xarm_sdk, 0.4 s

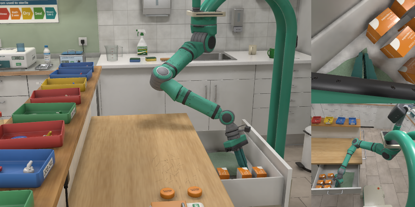R -42 573 689, -28 34 -90, 77 64 0, 6. Camera 502 2066 1507, -7 -95 -29, -100 8 -1
arm.set_servo_cartesian([-42.2, 573.1, 689.1, -180.0, -26.1, 129.5])
arm.set_gripper_position(37)

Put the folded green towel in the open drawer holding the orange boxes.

arm.set_servo_cartesian([-34.1, 564.8, 714.8, -180.0, -26.0, 129.4])
arm.set_gripper_position(4)
